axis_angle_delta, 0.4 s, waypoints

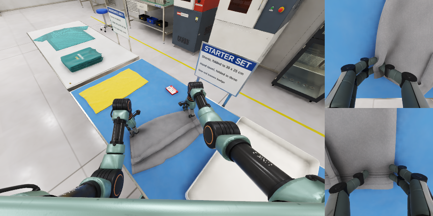R 642 -168 21, 2 1 -100, 95 32 2, 45, tips 0 -32 145, 12 30 147, -12 30 147. L 482 185 35, -5 -5 -100, -66 -75 7, 2, tips 0 9 143, 12 -11 145, -12 -11 145. Base. Head 1 51. Camera 129 2 714, 62 1 -78, 2 -100 0

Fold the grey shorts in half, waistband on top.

right position: 0.0 0.0 0.1; rotation: 0.89 0.29 -0.34 0.1; gripper: 4.6; thumb: 0.0 0.0 0.0; index: 0.0 0.0 0.0; middle: 0.0 0.1 0.0
left position: 0.0 0.0 0.0; gripper: 0.0; thumb: 0.0 -1.6 -0.8; index: 0.0 1.3 -0.5; middle: 0.0 1.3 -0.5
base: 0.0 0.0 0.0
